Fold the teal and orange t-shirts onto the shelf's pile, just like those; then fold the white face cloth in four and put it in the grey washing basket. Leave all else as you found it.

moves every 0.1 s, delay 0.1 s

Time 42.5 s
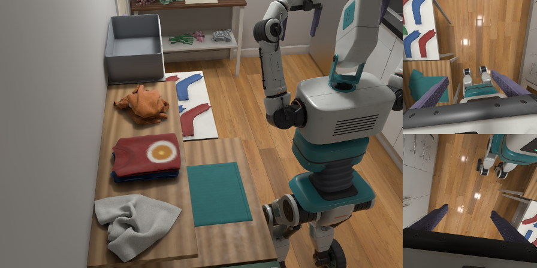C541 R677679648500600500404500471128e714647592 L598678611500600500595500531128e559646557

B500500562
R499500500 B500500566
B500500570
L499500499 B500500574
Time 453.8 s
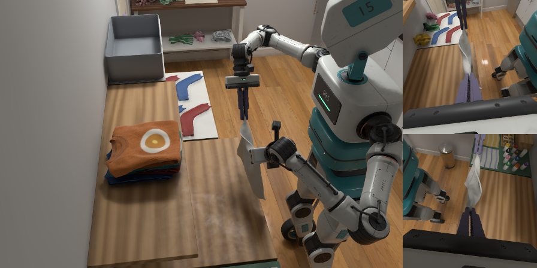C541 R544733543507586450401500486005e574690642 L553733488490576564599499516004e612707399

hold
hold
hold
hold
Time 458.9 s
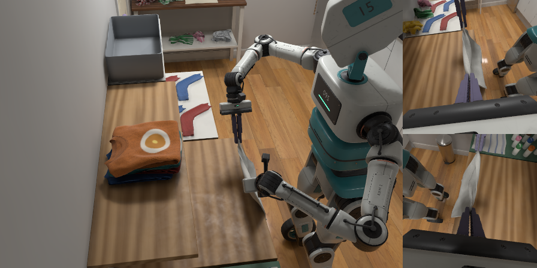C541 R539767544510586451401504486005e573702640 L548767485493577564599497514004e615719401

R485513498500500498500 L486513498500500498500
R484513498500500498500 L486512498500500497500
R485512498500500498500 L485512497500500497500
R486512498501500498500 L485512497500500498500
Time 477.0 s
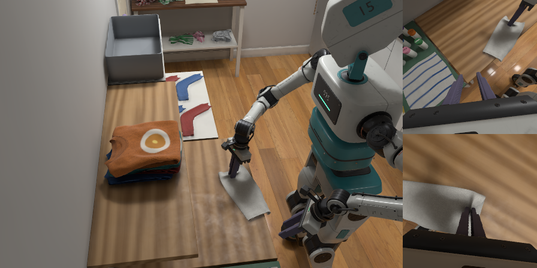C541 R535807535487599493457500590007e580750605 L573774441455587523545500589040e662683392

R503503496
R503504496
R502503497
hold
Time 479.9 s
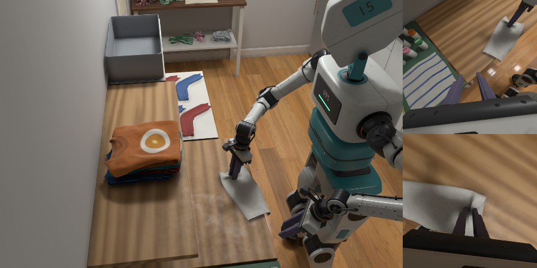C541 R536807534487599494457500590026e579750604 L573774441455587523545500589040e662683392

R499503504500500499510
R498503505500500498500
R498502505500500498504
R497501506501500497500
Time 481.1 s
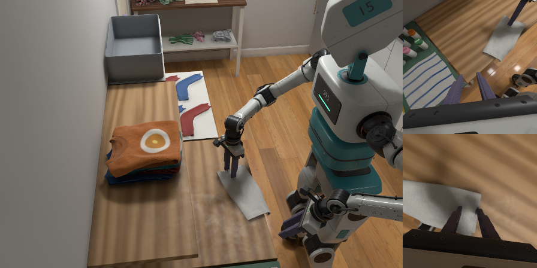C541 R534806539500600490457509590047e577747606 L573774441455587523545500589040e662683392

hold
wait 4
R501500501
hold
R500501500
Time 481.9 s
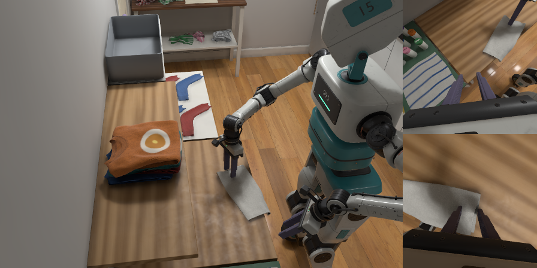C541 R534806540501600490457509590047e577747606 L573774441455587523545500589040e662683392

hold
hold
R500501500
R500502500
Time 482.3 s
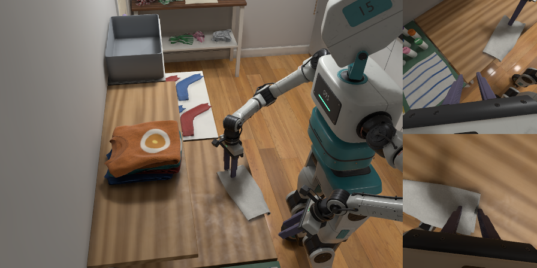C541 R533806540501600490457509590047e577747606 L573774441455587523545500589040e662683392

R500503500
R500503500
hold
hold
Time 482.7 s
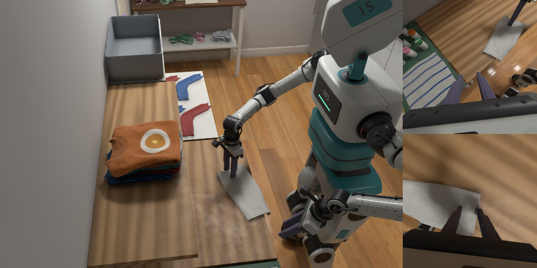C541 R533807540501600490457509590047e577747606 L573774441455587523545500589040e662683392

hold
R500501501
R500502501
R500503500
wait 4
R500503500499500499495
hold
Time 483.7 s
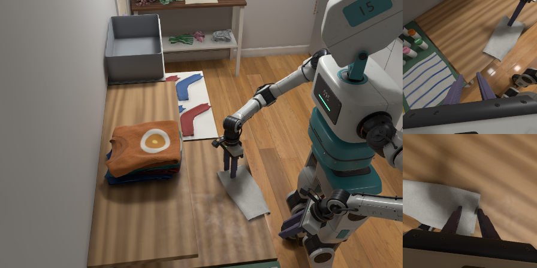C541 R533807540501599490457509590047e577747606 L573774441455587523545500589040e662683392

R500502501500500500500
hold
R500503500
hold
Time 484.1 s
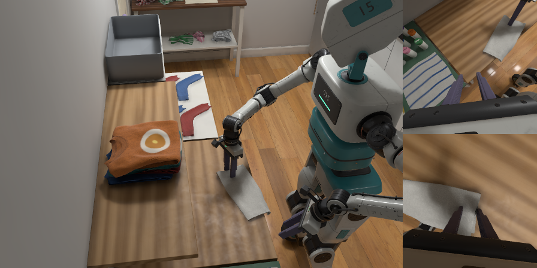C541 R533807540501599490457510590042e577747606 L573774441455587523545500589040e662683392

R501502499500500500494
R501503498
R502503498499500499496
R502502497498500499500
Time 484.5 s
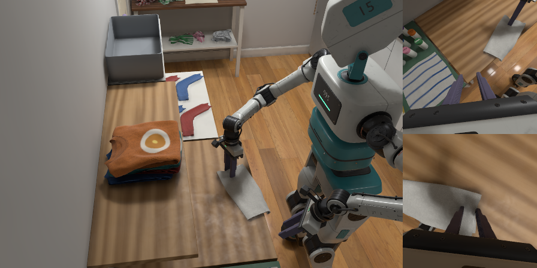C541 R534808539501599489457510590032e577748606 L573774441455587523545500589040e662683392

R502503497498500499494
R502503497
R502503497499500499495
R503503496498500499500
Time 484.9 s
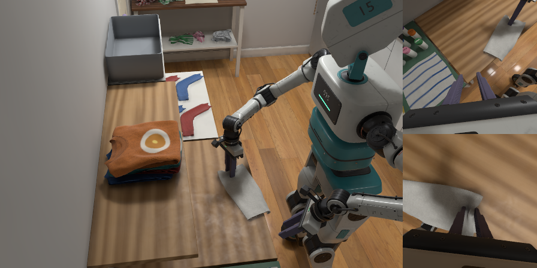C541 R534807538502599487457513589022e578748606 L573774441455587523545500589040e662683392

R502502497497500498495
R502502497497500498500
R502503497497500498494
R503502497497500498500
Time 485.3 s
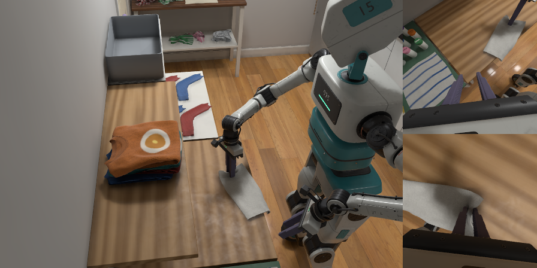C541 R534808537504599483457517589014e578748607 L573774441455587523545500589040e662683392

R503502497497500498494
R502503496496500498500
R501502497496500498494
R501502499498500499494
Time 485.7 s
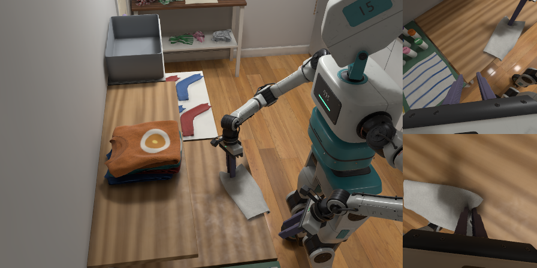C541 R535808536507597478458523588011e579748607 L573774441455587523545500589040e662683392

R501503499499500500495
R501503499500500500495
R501503499500500499495
hold
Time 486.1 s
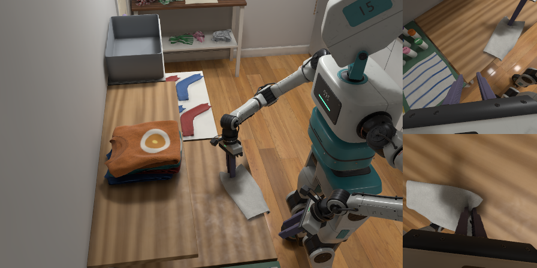C541 R535808536507597477458524588010e579749608 L573774441455587523545500589040e662683392

hold
hold
R499499501
R498497504500499501500
R495496507
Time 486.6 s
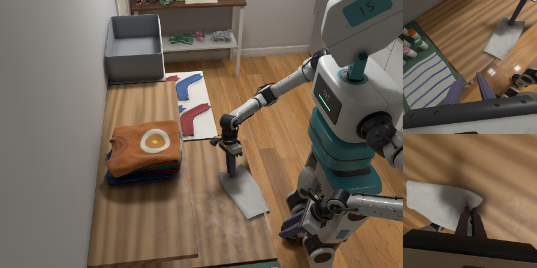C541 R535807537507597477457524587010e579748608 L573774441455587523545500589040e662683392

R493496509501499501500
R492496511501499502500
R491497512
R490498512500499501500
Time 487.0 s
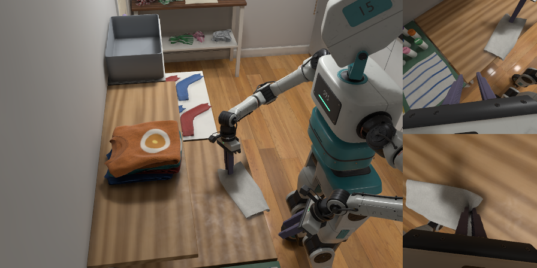C541 R532805541506597478456522587009e578747611 L573774441455587523545500589040e662683392

R489499511500499501500
R490500511500499501500
R490501512500499501500
R490500513
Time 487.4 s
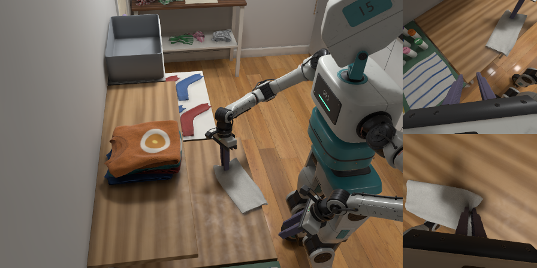C541 R527805546505597478454522586009e578745613 L573774441455587523545500589040e662683392

R490499514500499501500
R489499513
R489499513500499501500
R489499513
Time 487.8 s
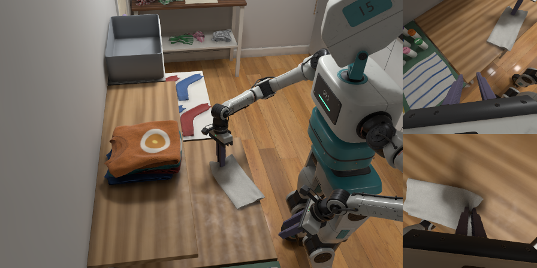C541 R523805552504597478453522586009e577743616 L573774441455587523545500589040e662683392

R490500512500499501500
R491501511
R491500511500499501500
R493500509
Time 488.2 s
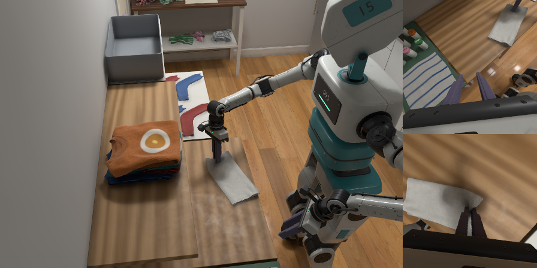C541 R519805557503597478452521585009e576741617 L573774441455587523545500589040e662683392

R495501506
hold
hold
R500500500
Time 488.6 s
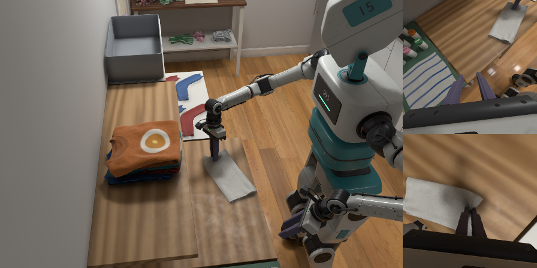C541 R517805559503597478451521585009e576741617 L573774441455587523545500589040e662683392

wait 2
R501498499
R502496497501500501500
R502494495502501502500
R503491493502501501500
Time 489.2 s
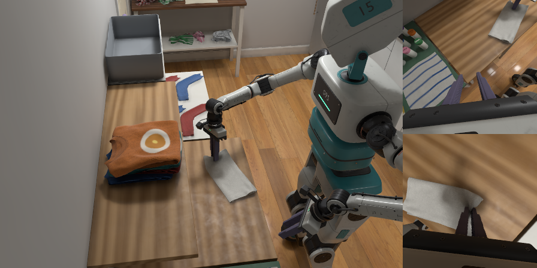C541 R517803558501598479452519585009e576741618 L573774441455587523545500589040e662683392

R504490492502501501500
R505490491502501502500
R505490491503501502500
R504490491503501501500
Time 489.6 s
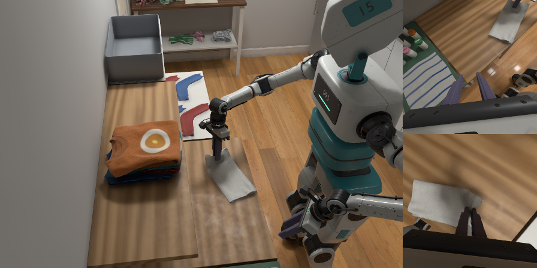C541 R519799554498598483452514587009e575740616 L573774441455587523545500589040e662683392

R504490491503501501500
R504489490503501502500
R505490490503501502500
R505491490502500501500e498502492
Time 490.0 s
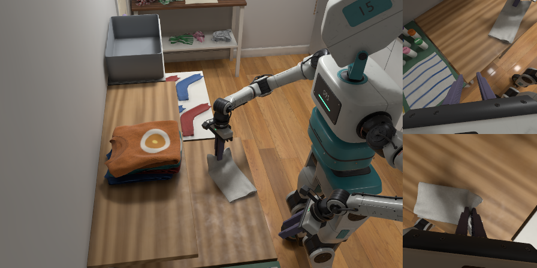C541 R521794550496599487454509588009e573740614 L573774441455587523545500589040e662683392

R505493491503500502500
R505494490503501502500
R505493490504501502500
R506492488504501502500
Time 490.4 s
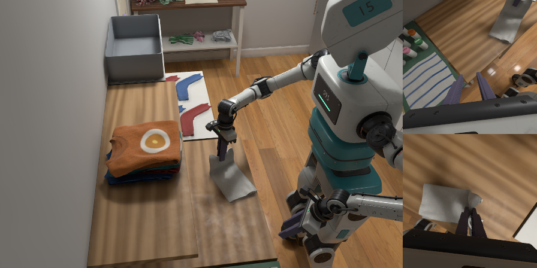C541 R523791546493599492454504589009e572740610 L573774441455587523545500589040e662683392

R506493488503501502500e493496491
R507494488503501502500e491491494
R506495488503501502500e490489494
R506498488503501502500e490490492
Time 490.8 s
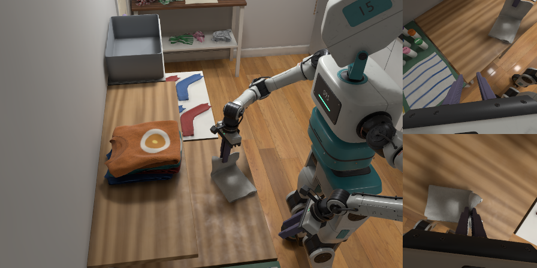C541 R526788540489599497456498590009e568737606 L573774441455587523545500589040e662683392

R506500488503501502500e492494490
R506500488504501502500e492493489
R506502488504500502500e492492488
R506504488503500502500e494495488
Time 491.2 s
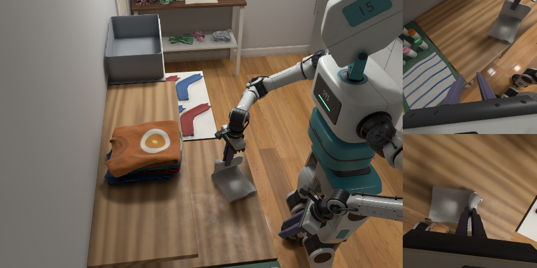C541 R529788535486599503457491590009e565734601 L573774441455587523545500589040e662683392

R506504488503500502500e494495488
R507505489503500502500e493493488
R506505488503500502500e495495486
R506505488504500502500
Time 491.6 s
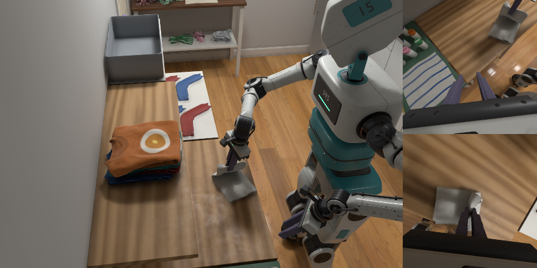C541 R532791529482598509458484589009e562732596 L573774441455587523545500589040e662683392

R506505489504499502500e497497484
R506506489503499502500e495493486
R505508489502500502500e497496486
R506508490503500502500
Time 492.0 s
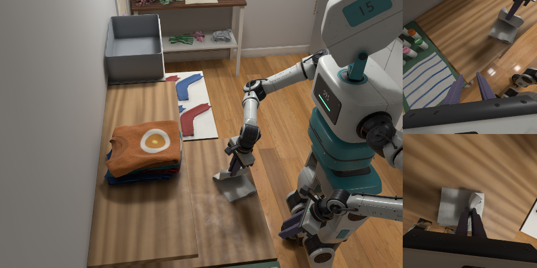C541 R534793525480597513458479588009e561730589 L573774441455587523545500589040e662683392

R506509490503500502500
R505509490503500502500e499498484
R505509490503500501500e497493485
R505508490502500501500e499496485
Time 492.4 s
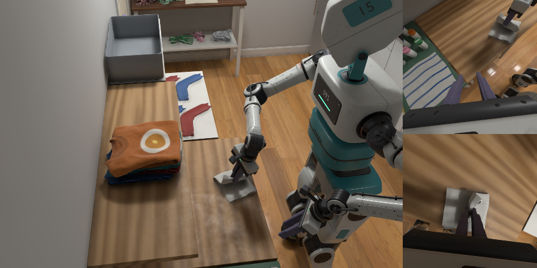C541 R536797520477596518458473587009e560729582 L573774441455587523545500589040e662683392

R504508491502500502500
R504508493502500502500
R503506494502500501500
R502504496
